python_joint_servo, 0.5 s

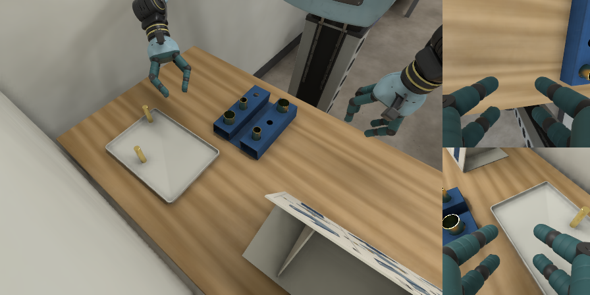R joints 50 66 -58 104 -76 43 -129, 541 -187 140, 41 67 -62, 85 -52 -1, 35, tips 18 -26 131, 19 26 131, -19 26 131, -19 -26 131. L joints 75 84 -74 130 -80 81 -45, 361 251 157, 0 -26 -97, -1 -97 26, 36, tips 19 27 132, 19 -26 131, -19 -26 131, -19 26 132. Torso joints 680. Base. Camera 840 243 594, -41 -38 -83, -63 77 -3
right.servo_j([0.865, 1.160, -1.010, 1.809, -1.327, 0.751, -2.251])
right.gripper.move(0.035)
right.move_thumb(0.018, -0.026, 0.131)
right.move_index(0.019, 0.026, 0.131)
right.move_middle(-0.019, 0.026, 0.131)
right.move_ring(-0.019, -0.026, 0.131)
left.servo_j([1.303, 1.466, -1.286, 2.268, -1.398, 1.415, -0.792])
left.gripper.move(0.036)
left.move_thumb(0.019, 0.027, 0.132)
left.move_index(0.019, -0.026, 0.131)
left.move_middle(-0.019, -0.026, 0.131)
left.move_ring(-0.019, 0.026, 0.132)
torso.move(0.680)
base.move(0.000, 0.000, 0.000)

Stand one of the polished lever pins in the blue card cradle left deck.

right.servo_j([0.874, 1.086, -0.993, 1.530, -1.338, 0.718, -2.275])
right.move_middle(-0.019, 0.027, 0.131)
